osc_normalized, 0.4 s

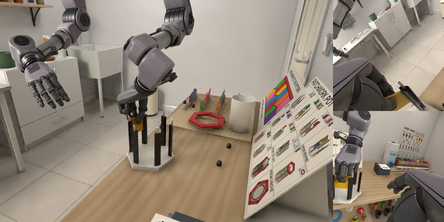R 349 12 182, -16 43 -89, 63 73 24, 96, tips 15 -12 123, 26 105 124, 5 106 125, -16 106 122, -40 102 103. L 270 234 119, -5 -1 -100, 27 96 -3, 0, tips 16 -38 124, 21 -52 126, 5 -53 125, -12 -43 56, -28 -40 51. Base. Camera 827 572 426, -85 -35 -39, -39 92 2

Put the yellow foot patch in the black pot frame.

[0.000, 0.000, 0.000, 0.000, 0.000, 0.000, -1.00, 0.000, 0.000, 0.000, 0.000, 0.000, 0.000, 0.000, 0.000, 0.000, 0.000, 0.000, 0.000, 0.000, 0.000, 0.000, -0.006, -0.001, -0.060, 0.000, 0.000, 0.000, 1.00, 0.000, 0.000, 0.000, 0.000, 0.000, 0.000, 0.000, 0.000, 0.000, 0.000, 0.000, 0.000, 0.000, 0.000, 0.000, 0.000, 0.000, 0.000]
